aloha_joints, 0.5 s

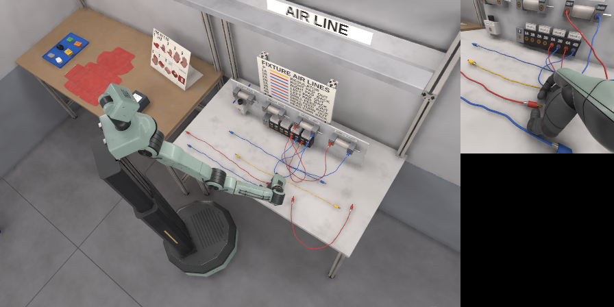R joints 37 33 41 44 -87 -69, 575 -173 0, -25 38 -89, 83 56 0, 15, tips 22 32 129, 23 80 131, 8 53 85, -13 49 77. Torso joints 805. Base. Camera 254 -1001 1925, 9 51 -86, 90 -41 -15
[0.640, 0.582, 0.724, 0.762, -1.520, -1.198, 0.13, 0.022, 0.032, 0.129, 0.023, 0.080, 0.131, 0.008, 0.053, 0.085, -0.013, 0.049, 0.077, 0.805, 0.000, 0.000, 0.000]

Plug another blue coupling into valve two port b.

[0.640, 0.559, 0.798, 0.760, -1.557, -1.163, 0.11, 0.023, 0.035, 0.128, 0.023, 0.079, 0.130, 0.008, 0.053, 0.089, -0.013, 0.048, 0.079, 0.805, 0.000, 0.000, 0.000]
